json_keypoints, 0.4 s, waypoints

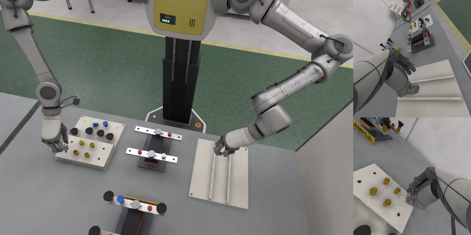R 639 -361 80, 0 0 -100, 98 17 0, 9, tips 16 38 134, 26 63 135, 7 63 134, -11 44 65. L 540 294 134, 0 0 -100, -37 93 0, 40, tips 14 -23 134, 26 -79 135, 7 -79 135, -11 -43 71. Base. Camera 968 137 860, -59 -8 -80, -20 98 5
{"right": {"points": [638.8, -360.7, 199.9, 624.8, -363.2, 79.8, 653.7, -358.2, 79.9], "thumb": [16.5, 37.6, 133.6], "index": [25.9, 63.4, 135.1], "middle": [6.6, 62.9, 134.3], "ring": [-10.6, 43.7, 64.7]}, "left": {"points": [539.9, 294.0, 254.2, 529.0, 321.7, 134.2, 551.3, 266.5, 134.2], "thumb": [14.0, -23.0, 134.0], "index": [26.0, -78.7, 135.4], "middle": [7.1, -78.8, 135.1], "ring": [-11.0, -43.2, 71.3]}, "base": [0.0, 0.0, 0.000]}

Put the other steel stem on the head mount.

{"right": {"points": [602.3, -279.6, 224.4, 592.0, -281.9, 104.5, 611.6, -278.2, 104.4], "thumb": [16.5, 51.9, 128.5], "index": [24.0, 54.5, 132.2], "middle": [6.2, 57.3, 131.8], "ring": [-10.6, 45.3, 60.7]}, "left": {"points": [539.8, 294.6, 254.1, 529.0, 322.2, 134.1, 551.3, 266.9, 134.2], "thumb": [14.2, -23.0, 134.0], "index": [26.0, -78.8, 135.4], "ring": [-11.0, -43.2, 71.4]}, "base": [-0.1, 0.0, 0.000]}
